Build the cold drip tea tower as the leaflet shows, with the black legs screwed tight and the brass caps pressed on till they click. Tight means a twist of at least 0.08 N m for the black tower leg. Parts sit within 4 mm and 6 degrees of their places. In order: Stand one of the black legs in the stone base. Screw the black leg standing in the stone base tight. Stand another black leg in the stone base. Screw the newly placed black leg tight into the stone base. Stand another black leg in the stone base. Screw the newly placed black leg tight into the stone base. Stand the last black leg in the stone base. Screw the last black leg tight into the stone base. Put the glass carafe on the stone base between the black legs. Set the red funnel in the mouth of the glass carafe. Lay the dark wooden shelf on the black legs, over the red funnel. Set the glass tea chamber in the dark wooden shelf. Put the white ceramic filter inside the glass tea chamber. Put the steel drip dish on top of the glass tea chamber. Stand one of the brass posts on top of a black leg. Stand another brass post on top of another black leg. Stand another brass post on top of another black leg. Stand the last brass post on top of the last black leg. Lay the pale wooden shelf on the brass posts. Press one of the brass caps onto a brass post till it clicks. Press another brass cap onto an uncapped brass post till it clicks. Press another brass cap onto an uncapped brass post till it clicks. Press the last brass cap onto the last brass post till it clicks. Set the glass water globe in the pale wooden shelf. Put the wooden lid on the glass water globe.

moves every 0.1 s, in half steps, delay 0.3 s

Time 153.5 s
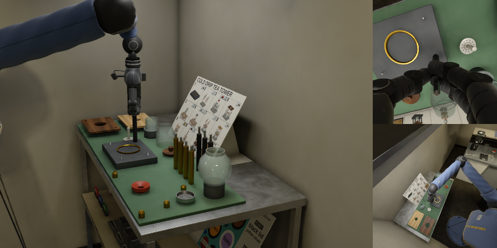C518 R449619655499600500498500600000t500484675i515498674m485513678e450517549

R498496502500522500500
R498496502500522500500
R498498502500494500500
Rm500484493
hold
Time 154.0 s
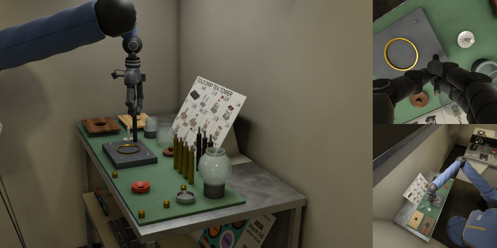C518 R449619655499600500518500598000t500485675i515497674m485513678e451519548

Rt500514494i500496498m500486494
hold
Rt500513494i500497498
Rt500508497i500504501m500493497
Rt500499500i500515503m500501499
Rt500496501i500516503m500505500
Rt500495501i500520504m500505500
Rt500496501i500518503m500504500
Rt500498501i500511502m500502500
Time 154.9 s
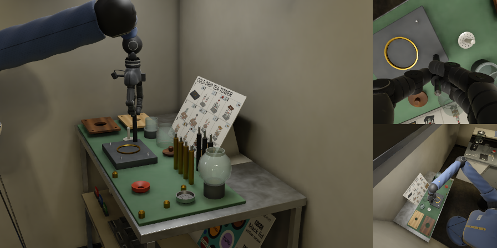C518 R449619655499600500512500599004t500483676i515505675m485515678e451519548

Rt500500501i500502500
Rt500501500i500497500m500499500
hold
hold
hold
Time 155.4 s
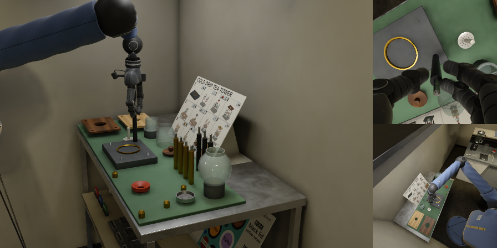C518 R450619655499600500512500599017t500480677i515520678m485518678e451519548

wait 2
R498498502500494500500
R498498502500482500500
R498498502500472498500
R497498504500468498500
R497496504500468500500
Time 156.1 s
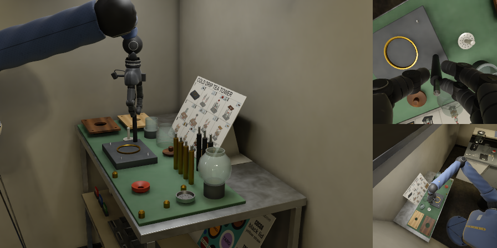C518 R450619655499600500505500600014t500481677i515518678m485518678e451518548

R498496502500466500500
R498498502500472500500
R498498502500486500500
hold
hold
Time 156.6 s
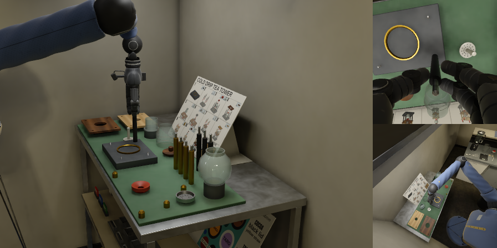C518 R449619655499600500476500597015t500481677i515518678m485518678e450517549

R497498504
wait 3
Ri500495500m500495500
hold
Ri500494500m500495500
Ri500494500m500495500
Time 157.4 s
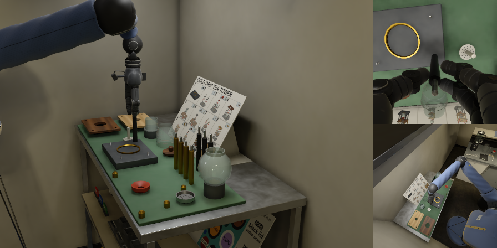C518 R449619656499600500475499597014t500480677i515517678m485517678e450517549

Ri500494500m500495500
Ri500498500m500499500
Rt500508497i500495497m500495497
Rt500518493i500489494m500488494
Rt500525488i500484491m500481491
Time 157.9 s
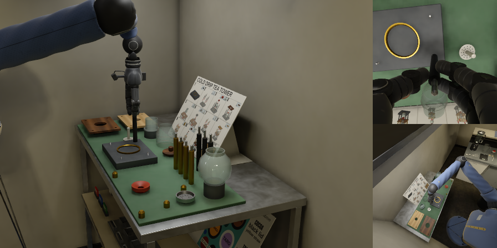C518 R449619656499600500475499597008t500480677i515509678m485512679e450517549

Ri500486493
Rt500523489
R495496503
hold
hold
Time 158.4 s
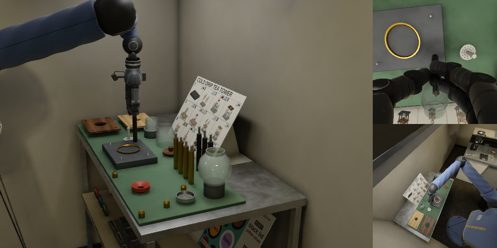C518 R449619655499600500475499597000t500484676i515500673m485511678e450517549

R498496502
hold
Rt500521490i500494497m500482492
Rt500516493i500498499m500485494
Rt500519491i500496498m500484493
Rt500521490i500494497m500482492
R498496502t500522489i500493496m500481491
Rt500523489m500480491
Rt500521490i500493497m500481492
Rt500516493i500498499m500485494
Rm500486494
Ri500498499
Rt500516493
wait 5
R496496501500502500500
R496496501498510500500
R498496502498518500500t500517493i500497499m500484494
R498496502500522500500t500519491i500495497m500482492
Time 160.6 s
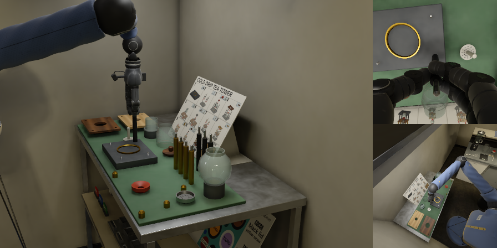C518 R449619655499600501475499597000t500484676i515500673m485512678e450518548

R496496501500522500500t500521490i500493497m500480492
R496496499500522500500t500522489i500493496m500479491
R496496499500520500500t500522489i500492496
R496496499500516500500m500478490
R498496502498510502500
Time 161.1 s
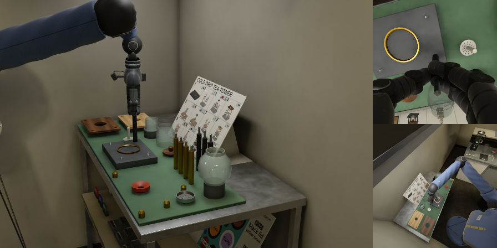C518 R450619655500600500491500600000t500485676i515499673m485512678e451519548

R498496502498508502500
R498496502500508500500
R498498502500498500500
hold
hold
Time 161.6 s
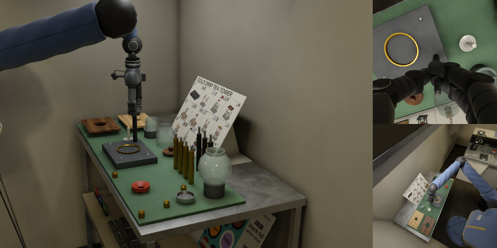C518 R450619655500600500503500600000t500486676i515499673m485512678e451520548

R498498502500500500500
hold
Rt500512495i500495498m500487495
Rt500501500i500499500m500499500
Rt500499500i500501500m500501500
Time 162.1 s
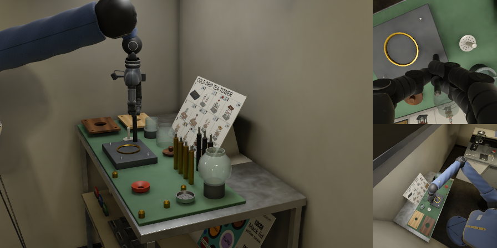C518 R450619655500600500501500600000t500486676i515499673m485512678e451520548

Rt500498500i500503500m500503500
Rt500497500i500504500m500504500
Rt500497499i500504500
Ri500505501
Rt500501499i500505501m500501499
Rt500502500i500505502
Ri500505502m500500499
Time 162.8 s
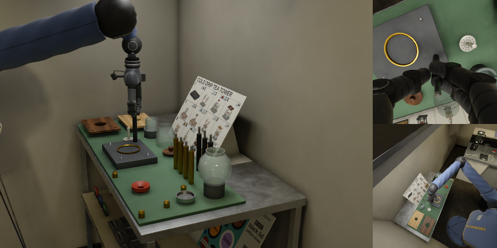C518 R449619655500600500501500600005t500481676i515501673m485517679e451520548

Ri500505502
Rt500501500i500505502
Ri500505502m500499500
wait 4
Rt500495500i500516503m500505500e498492502
R501498504t500495501i500521505e495482503
Rt500495501i500523505
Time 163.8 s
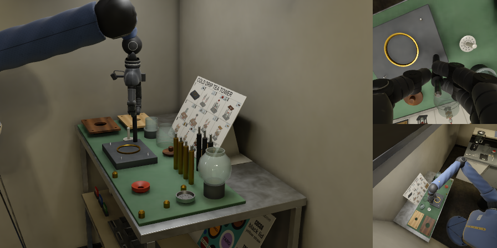C518 R449619655499600500501500600005t500483675i515505673m485517678e451520548

Ri500510502m500501500
R498496502500500498500i500499500
hold
hold
Ri500498500
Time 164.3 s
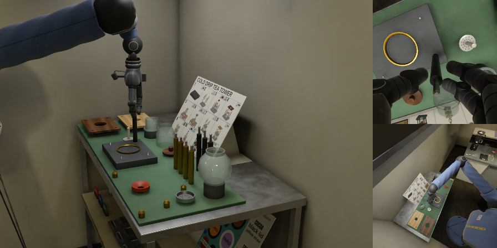C518 R450619655500600500501500600024t500478676i515526678m485522678e450517548

Rt500504500i500496500m500496500
Ri500495500m500495500
Rt500504500i500495500m500495500
Rt500504500i500495500m500495500
Rt500504500i500495500m500495500
Rt500499500i500495500m500495500
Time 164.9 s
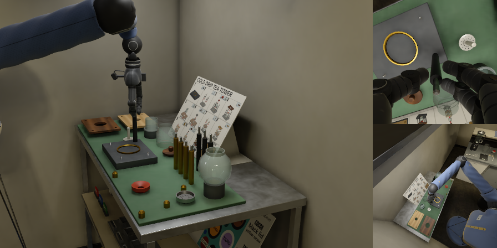C518 R450619655500600500501500600015t500481676i515519678m485518678e450517548

Ri500495500m500495500
Ri500495500m500494500
Rt500501500i500499500m500499500
Rt500507498i500497498m500496498
Rt500512496i500493496m500493496
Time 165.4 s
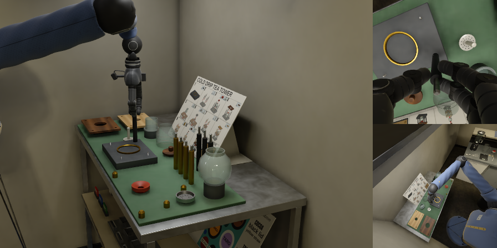C518 R450619655500600500501500600009t500481677i515513678m485512679e450517549

Rt500514494i500490495m500490495
hold
Ri500490496m500490496
Rt500512495
hold
Rm500491496
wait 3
R497496504500504500500e498492502
R497496504500508500500e493484503
R498496502500508500500e493482503
R498496502500508500500e493482503
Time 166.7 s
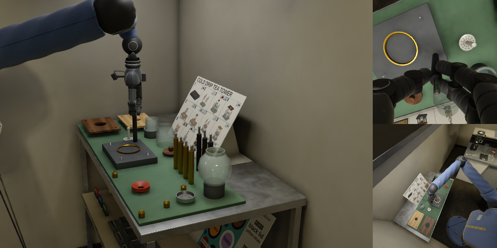C518 R450619655500600500501500600003t500484676i515511677m485509677e450516549

R497496504500510500500e493480503
R496496501500510500500t500512495i500492497m500494497e491482502
R496496501500510500500t500513495m500493497e492482501
R496496501500510500500e494482501
R496496501500510500500m500492497e493482503
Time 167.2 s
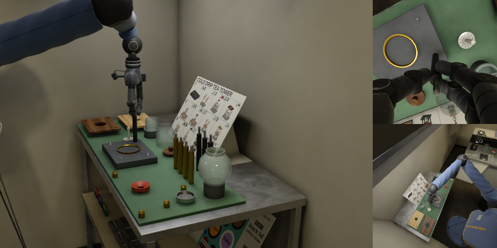C518 R450619655500600500510500600003t500484676i515510677m485509677e448510550

R495496503500508500500e493484503
R495496503500506500500e494490501
R497496504500506500500e498494500
Re498496500
R498496502500504500500
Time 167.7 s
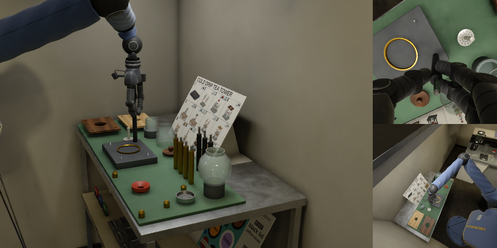C518 R450619655500600500517500598003t500484676i515510677m485509677e445504550

hold
R497496504500504500500e498494502
Re497490504
R495496503500504498500
hold
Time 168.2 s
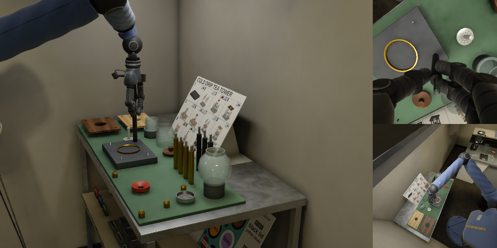C518 R450619655500600500521500598003t500484676i515510677m485509677e445503551

R497496504500504500500e498496502
Re495494503
R497496504500504500500
R498496502500506500500e496492501
R498496502500508500500e493484503
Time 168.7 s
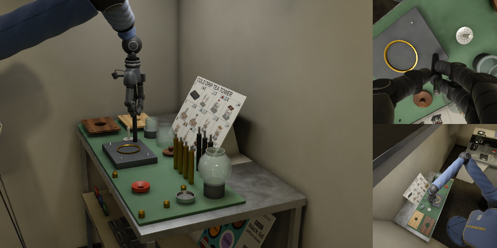C518 R450619655500600500524500597003t500484676i515509677m485509677e444501551

R495496503500508500500e496490501
hold
R498496502500504500500
R498496502500504500500
R498496502500504500500
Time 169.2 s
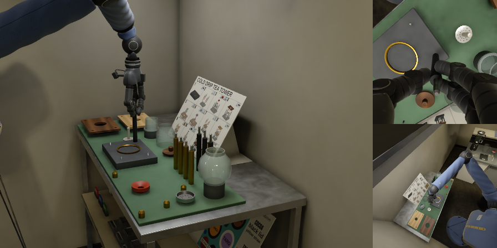C518 R450619655500600500529500596003t500484676i515509677m485510678e442498552

R498496502500504500500
R498496502500506500500
R498496502500508500500
R498496502500508500500
Rm500490496
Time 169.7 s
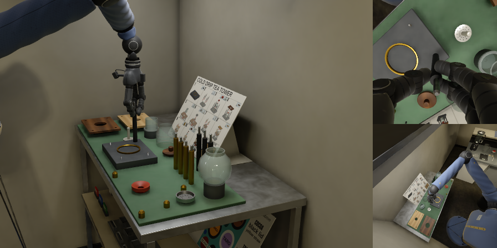C518 R450619655500600500532500595003t500484676i515509677m485510678e442498552

R497496504500504500500
R497496504500504500500
R498496502500504500500
R498498502500500500500
hold
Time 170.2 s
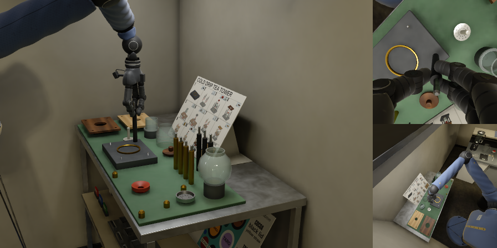C518 R450619655500600500536500593003t500484676i515508677m485510678e443499552

hold
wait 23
R498498502500504500500
R498498502500508500500
R498498502500510500500
R498498502500510500500
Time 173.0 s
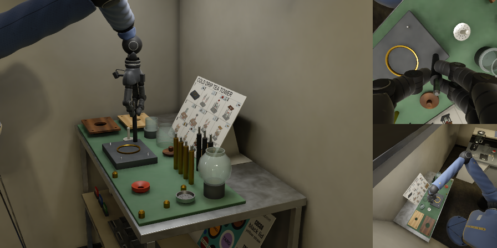C518 R450619655500600500536500593003t500484676i515508677m485510678e443499552

R497498504500510500500
R497498504500510500500
R497498504500510500500
R498498502500510500500
hold
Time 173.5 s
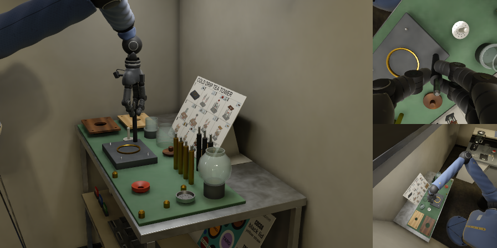C518 R450619655500600500544500590002t500484676i515508677m485510678e443500551

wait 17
Rt500518492i500489495m500485494
Rt500521490i500487494m500483493
Rt500522489i500486493m500482492
hold
hold
R498496502500506500500
R498496502500510500500
R498496502500510500500
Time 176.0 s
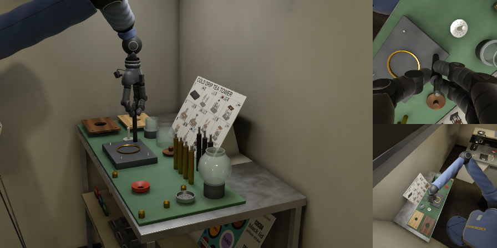C518 R450619655500600500549500587001t500485676i515507677m485510678e443500551

R498496502500510500500
R498496502500510500500
R498496502500508500500
R500496502500508500500
hold
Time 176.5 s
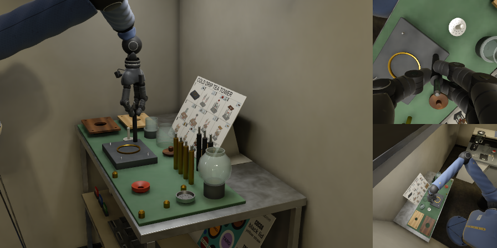C518 R450619655500600500555500583001t500485676i515506676m485510678e444501551

R498496502500504500500
R500496502498504500500
R500496502498504500500
R500496502500504500500
R500496502500504500500
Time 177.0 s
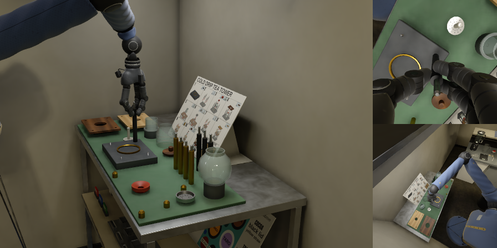C518 R450619655500600500559500581001t500485676i515506676m485510678e444502551

R500496502500504500500
R500496502500504500500e500498500
R500496502500504500500
R498496502500504500500
R500496502500504500500
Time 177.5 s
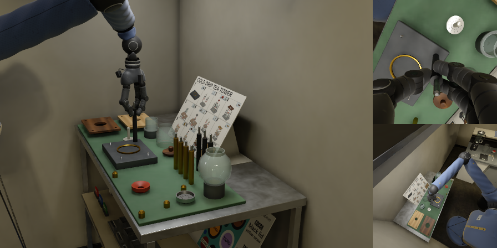C518 R450619655500600500561500579001t500485676i515506676m485510678e444501551

R500496502500504500500
R498496502500504500500
R500496502500504500500
R500496502500504500500
R498496502500506500500
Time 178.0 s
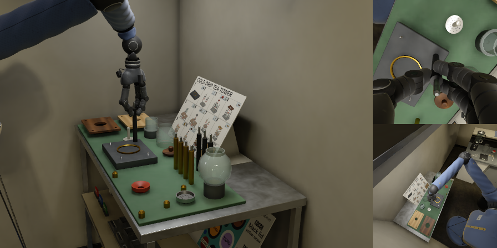C518 R450619655500600500563500577001t500485676i515506676m485510678e444501551

hold
R498498502500500500500
hold
hold
hold
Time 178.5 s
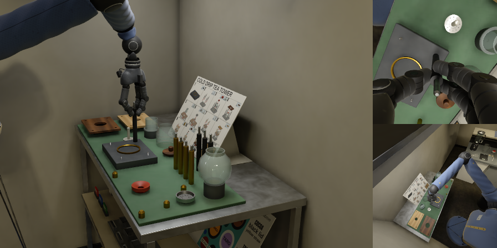C518 R450619655500600500565500576001t500485676i515506676m485510678e444502551

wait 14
Ri500488495
hold
hold
Rt500512495i500493497m500490496
Rt500501500i500499500m500499500
Rt500499500i500501500m500501500
Rt500498500i500503500m500502500
Rt500497499i500504499m500504499
Rt500493499i500512500m500509499
Rt500486500i500519501m500516500
Rt500491500i500522501
Rt500496501i500512501m500507501
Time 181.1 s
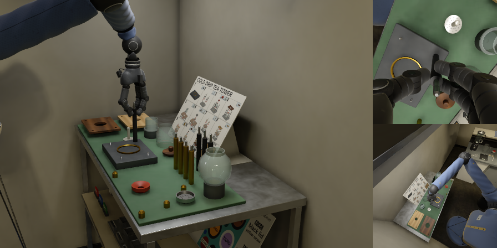C518 R450619656500600500565500576010t500480676i515511676m485515677e444502551

Ri500503501
Rm500499500
hold
hold
hold
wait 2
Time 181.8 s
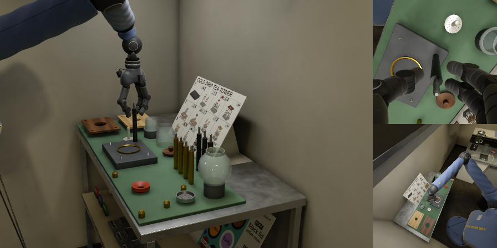C518 R450619655500600500565500576033t500472677i515527678m485527678e444502551

R498498500
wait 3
R498488502
R498478502
R496470501e486468501
R496468501e475450505
R497466504e479458504
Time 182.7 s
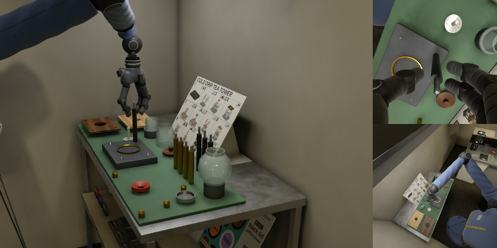C518 R450617655500600500565500576033t500472677i515527678m485527678e444501550

R498466502
R500466502
R500466502
R498466502500498500500
R498466502500494500500
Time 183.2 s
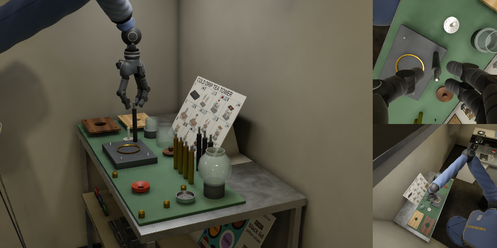C518 R450609655500600500565500576033t500472677i515527678m485527678e439491551

R498466502500492500500
R500466502500490500500e486480499
R502468498498488500500
R503468494498488500500
R508470491500486500500
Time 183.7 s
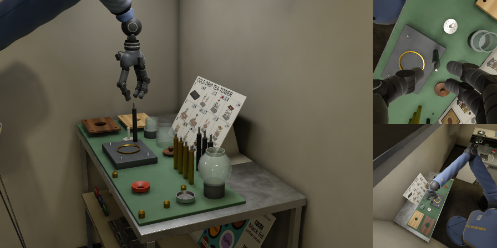C518 R450600655500600500561500579033t500472677i515527678m485527678e436486549

R512474488500482500500
R515480486500480500500
R517482485500480500500
R519486483500478500500
R520488481498476500500
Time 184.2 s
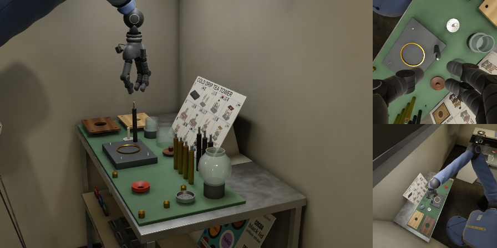C518 R453594652499600500548500588033t500472677i515527678m485527678e433482547

R520492481498474498500e494490491
R520496481500474498500e494492489
R522498482500472500500
R522496482500470500500
R522496482500470500500
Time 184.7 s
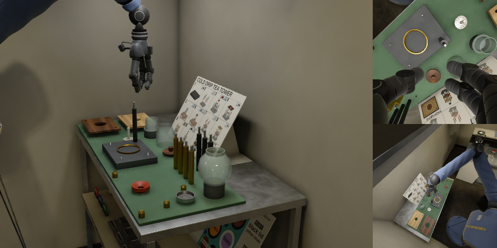C518 R459592647500600500527500596033t500472677i515527678m485527678e431479543

R522498482500468500500
R522498482498468498500
R520498481498468498500e493492495
R520496481500466500500e493492495
R522496480500464500500
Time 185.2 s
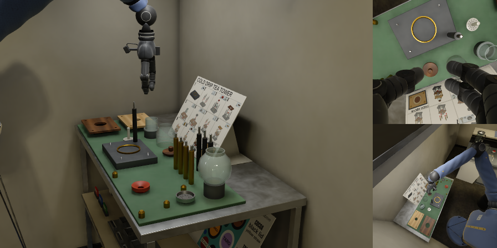C518 R466591641500600500497500600033t500472677i515527678m485527678e430478540

R524496480500464500500e506508489
R522498482500466500500e508512489
R522498482500464498500
R522498482500464498500
R520496481498464500500
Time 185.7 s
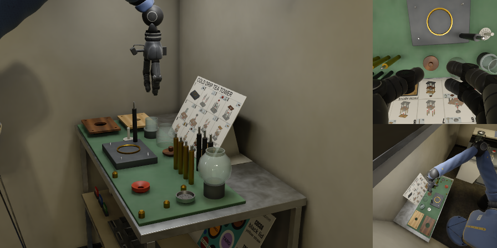C518 R472591636499600500465500594033t500472677i515527678m485527678e429477538

R520496481498464500500
R522496482500464498500
R522498480500464498500e494492497
R520498481500462500500e493490503
R519496483500464500500e498496502
